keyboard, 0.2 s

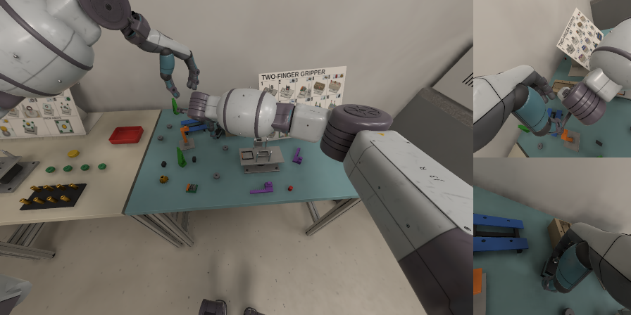R -94 523 600, 2 100 5, 37 -6 93, 33, tips 22 21 154, 22 95 155, 8 54 93. L -176 261 515, 0 100 0, -59 0 -81, 50, tips 22 -23 153, 30 -93 154, 6 -93 154. Base. Head 11 51. Camera 559, 0 77 63, 100 0 0

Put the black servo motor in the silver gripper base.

R> x6 thumb 0 2 0 index 0 -3 0
